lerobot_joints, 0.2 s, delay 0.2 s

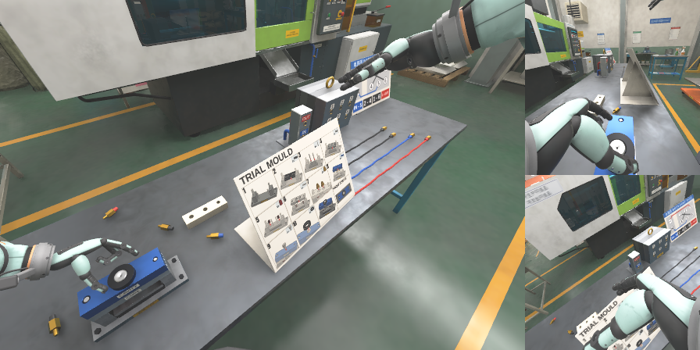R joints 82 65 -38 99 -100 81 -115, 506 -99 479, -18 86 -48, 92 -3 -40, 81, tips 13 -10 103, 18 89 104, 3 89 105. L joints -33 67 21 119 136 -62 3, 280 345 146, -19 -66 -73, -96 28 -1, 48, tips 13 2 104, 12 -81 105, 5 -37 56. Torso joints 279. Base. Camera 123 10 611, 72 8 -69, 10 -99 -1
{"right_j1.pos": 82.3, "right_j2.pos": 65.0, "right_j3.pos": -38.0, "right_j4.pos": 98.5, "right_j5.pos": -100.2, "right_j6.pos": 81.1, "right_j7.pos": -114.6, "right_grip.pos": 100, "right_thumb_x.pos": 12.6, "right_thumb_y.pos": -10.3, "right_thumb_z.pos": 103.3, "right_index_x.pos": 17.8, "right_index_y.pos": 89.0, "right_index_z.pos": 104.3, "right_middle_x.pos": 3.4, "right_middle_y.pos": 89.5, "right_middle_z.pos": 105.3, "left_j1.pos": -32.9, "left_j2.pos": 66.6, "left_j3.pos": 20.6, "left_j4.pos": 118.6, "left_j5.pos": 135.8, "left_j6.pos": -62.0, "left_j7.pos": 3.3, "left_grip.pos": 60, "left_thumb_x.pos": 13.0, "left_thumb_y.pos": 1.7, "left_thumb_z.pos": 103.9, "left_index_x.pos": 12.0, "left_index_y.pos": -81.1, "left_index_z.pos": 105.3, "left_middle_x.pos": 5.5, "left_middle_y.pos": -37.0, "left_middle_z.pos": 56.3, "t1.pos": 279.0, "forward.pos": 0.0, "left.pos": 0.0, "turn_left.pos": 0.0}

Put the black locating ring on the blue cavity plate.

{"right_j1.pos": 82.2, "right_j2.pos": 65.1, "right_j3.pos": -38.0, "right_j4.pos": 98.6, "right_j5.pos": -100.2, "right_j6.pos": 81.0, "right_j7.pos": -114.6, "right_grip.pos": 100, "right_thumb_x.pos": 12.6, "right_thumb_y.pos": -10.2, "right_thumb_z.pos": 103.3, "right_index_x.pos": 17.8, "right_index_y.pos": 89.0, "right_index_z.pos": 104.3, "right_middle_x.pos": 3.4, "right_middle_y.pos": 89.4, "right_middle_z.pos": 105.3, "left_j1.pos": -14.3, "left_j2.pos": 79.5, "left_j3.pos": 9.9, "left_j4.pos": 120.9, "left_j5.pos": 136.2, "left_j6.pos": -58.2, "left_j7.pos": 14.2, "left_grip.pos": 60, "left_thumb_x.pos": 13.0, "left_thumb_y.pos": 2.3, "left_thumb_z.pos": 104.0, "left_index_x.pos": 12.5, "left_index_y.pos": -80.9, "left_index_z.pos": 105.2, "left_middle_x.pos": 5.5, "left_middle_y.pos": -36.9, "left_middle_z.pos": 61.9, "t1.pos": 279.1, "forward.pos": 0.0, "left.pos": 0.0, "turn_left.pos": 0.0}
